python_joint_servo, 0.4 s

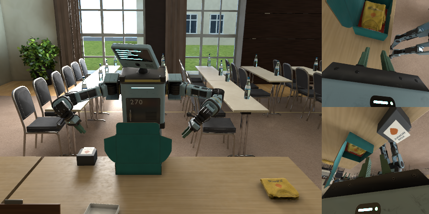R joints 82 61 -62 77 112 -102 59, 456 -381 263, -24 51 -83, -67 -70 -24, 27. L joints 88 71 -85 102 123 -64 -71, 430 287 225, -1 -66 -75, -100 0 1, 33. Torso joints 497. Base. Camera 2158 99 941, -96 2 -29, 2 100 1
right.servo_j([1.424, 1.058, -1.086, 1.347, 1.958, -1.781, 1.033])
right.gripper.move(0.027)
left.servo_j([1.535, 1.233, -1.487, 1.775, 2.138, -1.123, -1.230])
left.gripper.move(0.033)
torso.move(0.497)
base.move(0.000, 0.000, 0.000)

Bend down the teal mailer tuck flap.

right.servo_j([1.462, 0.975, -1.088, 1.273, 2.100, -1.731, 1.278])
left.servo_j([1.517, 1.131, -1.471, 1.615, 2.233, -1.135, -1.321])
